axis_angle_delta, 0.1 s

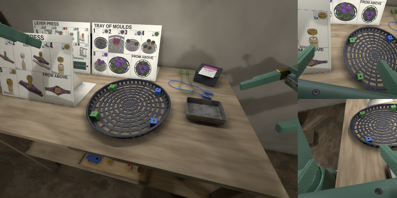R 433 -210 223, -2 89 -45, 100 2 0, 110. L 539 365 301, 70 -28 -65, -38 -93 0, 110. Base. Head 5 42. Camera 242 7 386, 74 6 -67, 9 -100 0

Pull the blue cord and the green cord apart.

left position: 0.0 0.0 0.0
base: 1.7 -0.1 -6.7
